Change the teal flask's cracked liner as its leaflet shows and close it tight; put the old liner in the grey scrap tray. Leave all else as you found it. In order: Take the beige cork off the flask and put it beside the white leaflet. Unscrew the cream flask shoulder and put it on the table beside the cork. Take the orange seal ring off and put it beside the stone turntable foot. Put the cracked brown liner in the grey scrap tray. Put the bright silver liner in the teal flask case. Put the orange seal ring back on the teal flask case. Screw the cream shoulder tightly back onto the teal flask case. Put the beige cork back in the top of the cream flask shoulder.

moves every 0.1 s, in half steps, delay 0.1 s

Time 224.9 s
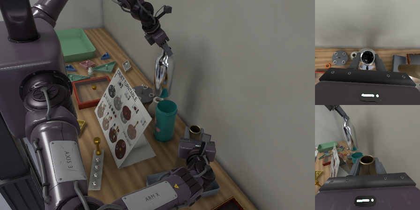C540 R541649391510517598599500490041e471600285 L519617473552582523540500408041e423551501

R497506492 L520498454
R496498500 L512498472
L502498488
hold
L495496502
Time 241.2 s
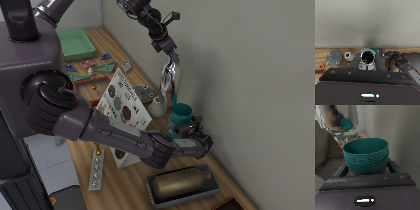C540 R539695459462517591592500539103e505634357 L525618461553582522539500408041e431549492

R493486501
R478488504
R462492507
R457494509
R454494510
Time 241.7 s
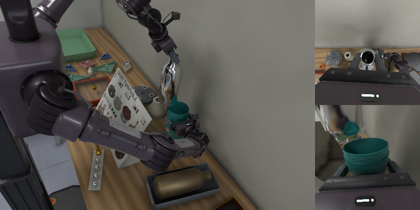C540 R534694461462517591592500539103e506633354 L525618461553582522539500408041e431549492

R453494512
R456496511e503494499
R464500508
R472502506
R480504503
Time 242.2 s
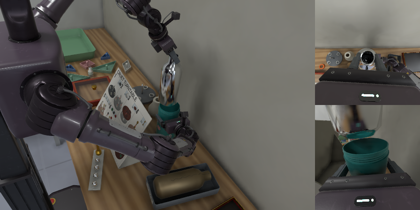C540 R524694463462517591592500539103e507631350 L524618461553582522539500408041e431550492

R488504501
hold
R496496500
hold
hold
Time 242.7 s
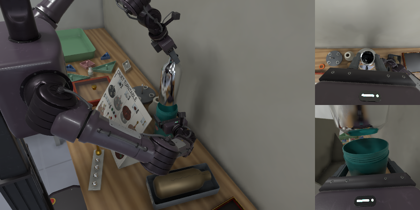C540 R522695464462517591592500539103e507632350 L525618461553582522539500408041e431550492

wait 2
R496498498 L496508500
R496500498 L496518500
L496528500
L496532498
L496536500
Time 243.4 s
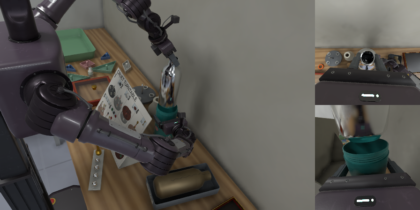C540 R522695464462517591592500539103e507632350 L525622461553582522539500408041e432551493

L496540500
L496556500
L494576499
L495584497e530534500
L496586498e531536496
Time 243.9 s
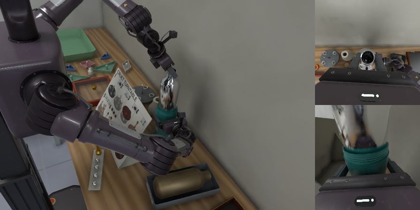C540 R522695464462517591592500539103e507632350 L524637461553582522539500408041e437558495

L496588500e530542498
L496586500e530546500
L494578499e526544498
L493568501e522540496
L495548502e517532498
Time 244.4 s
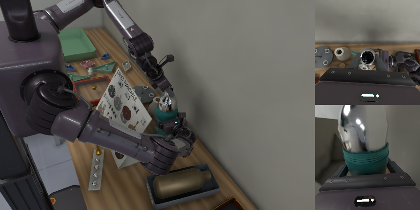C540 R522695464462517591592500539103e507632350 L525662461553582522539500408041e445569494

L496530500e513522496
L496518500e509514496
L496512500e506510497
hold
R497496501 L496502500500500500527
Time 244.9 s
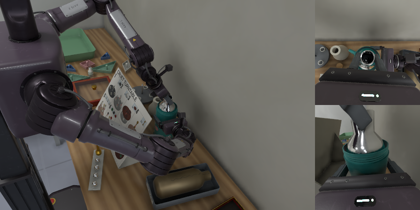C540 R522695464462517591592500539103e507632350 L525672461553582522539500408041e447574494

hold
hold
hold
hold
hold
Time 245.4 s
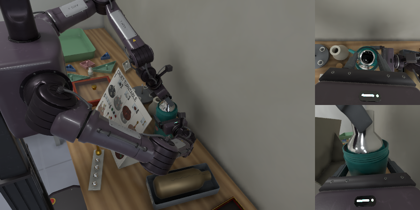C540 R522695464462517591592500539103e507632351 L524672461553582522539500408058e447574494

hold
hold
L497484501
R498498499 L497466501
L496440500
R496498500 L494422503500500500508
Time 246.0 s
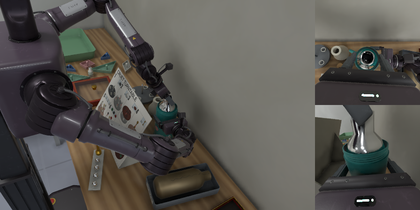C540 R522695464462517591592500539103e507632351 L525669461553582522539500408068e446572494

L480436521498502508500
L463464546495506518500
L444502572492508525500e446494551
L432536591491510531500
L428548595490512533500
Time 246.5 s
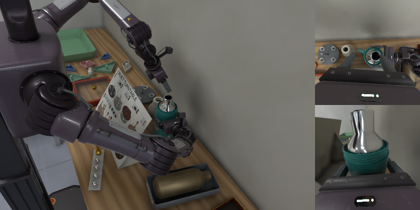C540 R522695464462517591592500539103e507632351 L517657471543588518535501406076e435565503

L426548595490512533500
L426546595490512533500
L429544594490512533500e472534533
L429544594491512531500e477548531
L428544595493512526500e481542524
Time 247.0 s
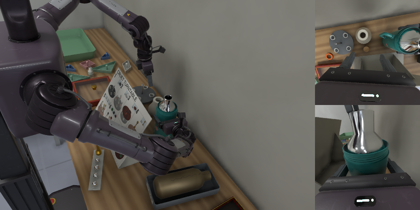C540 R522695464462517591592500539103e507632351 L498671498515599504523501403076e422572516

L429542594498512517500e471542525
L431540593500512509500
L435542595500512504500e456540524
L437542596500512500500e458540521
L435544595500512500500e457540518
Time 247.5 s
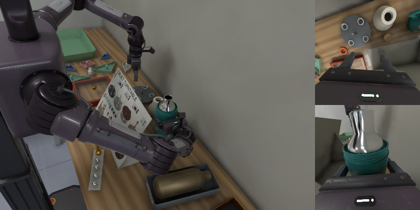C540 R522695464462517591592500539103e507632350 L479683525500600500511500401076e410584524

L434544596502514501500e464536513
L434544596502514501500e470538509
L440544590501512498500
L451556573501508498500
L465570550502506501500e517544498
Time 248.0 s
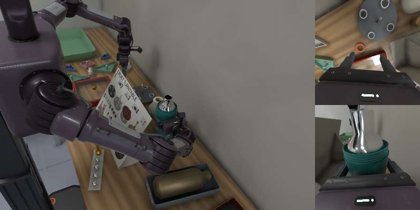C540 R521695464462517591592500539103e506632351 L461696552500600500499500400076e398593528

L484580523502504501500
L496580503
L500558496
L498534495
L497514496501500498500
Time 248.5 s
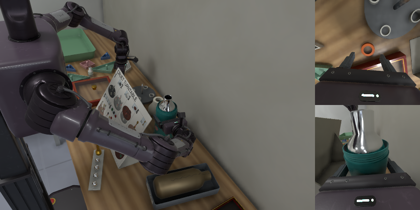C540 R521695464462517591592500539103e507632351 L457716559499600500496500400076e404604527

L499502497
hold
hold
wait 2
L500496496
L501496494
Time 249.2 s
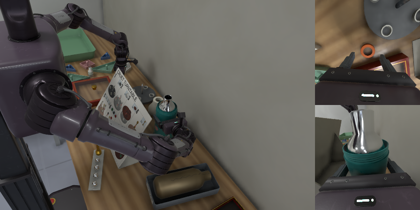C540 R521695464462517591592500539103e507632351 L457719559500600500496500400076e404605527

hold
hold
L498510499
L498524499
L496536498
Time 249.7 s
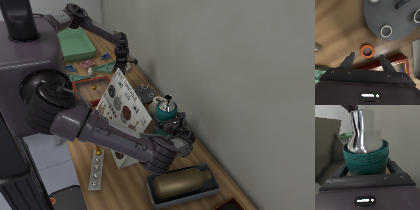C540 R521695464462517591592500539103e507632351 L457720559500600500496500400076e404606526

L498538499500500500460
L499534497500500500460
L497524496500500500460
L496510498
L499500497501500498460
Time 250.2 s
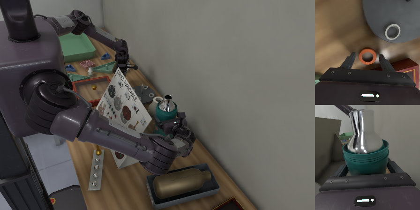C540 R521695464462517591592500539103e507632351 L457730559500600500496500400065e409612524

L499498497501500498460
L499498497500500500490
L499498497502500501490
L499498497502500501490
hold
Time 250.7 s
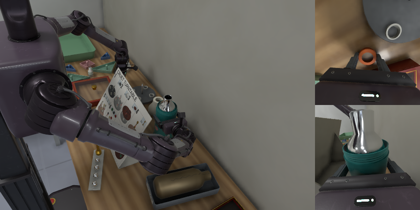C540 R521695464462517591592500539103e507632351 L457730559500600500496500400052e409612524

hold
hold
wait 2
L497486496
L500468496
L506442488500492500500
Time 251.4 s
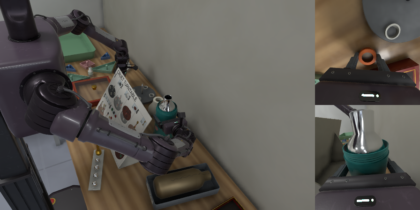C540 R521695464462517591592500539103e507632351 L457728559500600500496500400052e408612524

L514424473500482500500
L528428451500466500500
L542440432500452500500
L550446422500448500500
L550448420498446499500
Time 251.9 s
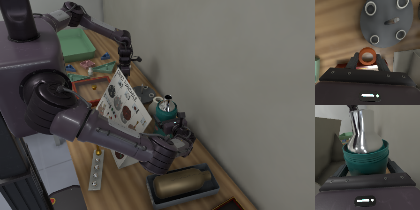C540 R521695464462517591592500539103e506632351 L465710547500600501526501403052e403604527

L551448423498444499500
L551446423499444502500e543488491
L553446419499446502500e545486487
L551448419500446500500e549492487
L549446419500444500500e551476484
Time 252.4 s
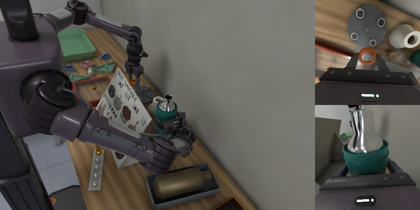C540 R521695464462517591592500539103e507632351 L478697528500600500568500426052e409600526

L548446421500444500500e558458479
L549448419500444500500e565452471
L549448419500444500500e566450464
L550448422500444500500e564452459
L550446422500446500500e565456453
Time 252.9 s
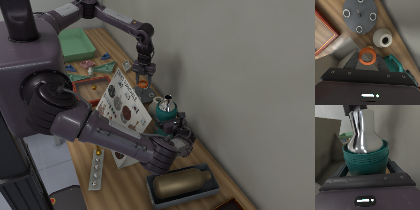C540 R521695464462517591592500539103e507632351 L494682503500600501597500477052e424590519

L550446422500446500500e564456446
L550446422498444499500e559458443
L550446422498444499500e558460436
L550448422500444500500e555460429
L549448424500444500500e553466424
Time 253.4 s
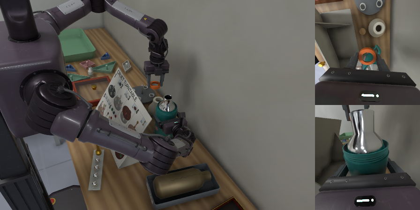C540 R521695464462517591592500539103e507632351 L509667482500600500596500529052e439576505

L549448424500446500500e548474421
L545454426500450500500e544480419
L540468433498454499500e537490429
L525502457499468497500e529512457
L513532480500484500500
